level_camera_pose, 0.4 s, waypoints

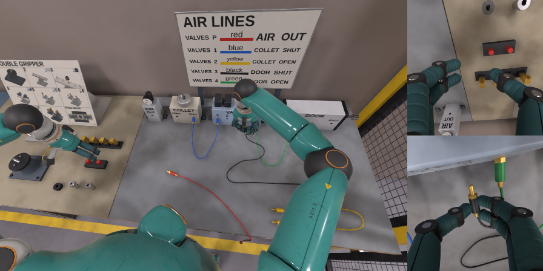R 115 671 437, 11 99 4, 97 -9 -24, 7, tips 0 -13 145, 12 11 147, -12 11 147. L -457 571 302, 2 100 9, -96 0 29, 40, tips 0 29 145, 12 -28 147, -12 -28 146. Base. Camera 732, -7 85 53, 100 8 0
R529668359511599504597491476007t500500500i500500500m500500500 L386643326502600509404500529040t500500500i500500500m500500500 B500500500

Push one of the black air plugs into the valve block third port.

R529668360511599505597491476000t500505498i500496498m500496499 Li500499500
